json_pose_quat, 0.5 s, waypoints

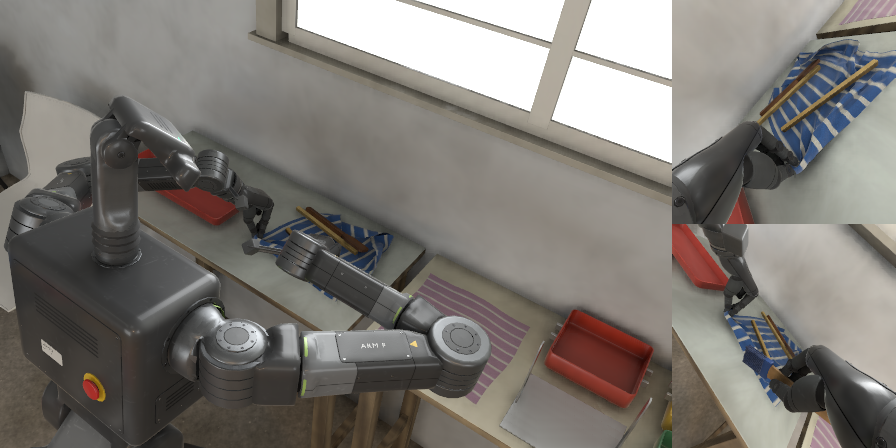R 420 -101 873, 18 3 -98, 91 38 17, 0, tips 30 49 121, 25 59 127, 6 46 123, -10 43 56, -22 42 51. L 506 128 807, -4 0 -100, -94 34 3, 0, tips 16 -41 125, 27 -49 125, 5 -46 126, -10 -43 56, -22 -42 51. Base. Camera -319 -608 1757, 65 41 -64, 58 -81 7
{"right": {"position": [0.420, -0.101, 0.873], "rotation": [0.066, 0.556, 0.827, 0.060], "gripper": 0.000, "thumb": [0.030, 0.049, 0.121], "index": [0.025, 0.059, 0.127], "middle": [0.006, 0.046, 0.123], "ring": [-0.010, 0.043, 0.056], "little": [-0.022, 0.042, 0.051]}, "left": {"position": [0.506, 0.128, 0.807], "rotation": [0.015, 0.575, -0.818, -0.010], "gripper": 0.000, "thumb": [0.016, -0.041, 0.125], "index": [0.027, -0.049, 0.125], "middle": [0.005, -0.046, 0.126], "ring": [-0.010, -0.043, 0.056], "little": [-0.022, -0.042, 0.051]}, "base": [0.000, 0.000, 0.000]}

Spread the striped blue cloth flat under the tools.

{"right": {"position": [0.420, -0.100, 0.874], "thumb": [0.021, 0.077, 0.104], "index": [0.018, 0.031, 0.114], "middle": [0.005, 0.041, 0.120], "ring": [-0.010, 0.043, 0.057], "little": [-0.021, 0.041, 0.051]}, "left": {"position": [0.480, 0.144, 0.803], "rotation": [0.026, 0.559, -0.828, -0.020], "thumb": [0.019, -0.071, 0.110], "index": [0.019, -0.036, 0.119], "middle": [0.005, -0.033, 0.117], "ring": [-0.010, -0.043, 0.055], "little": [-0.021, -0.042, 0.051]}}
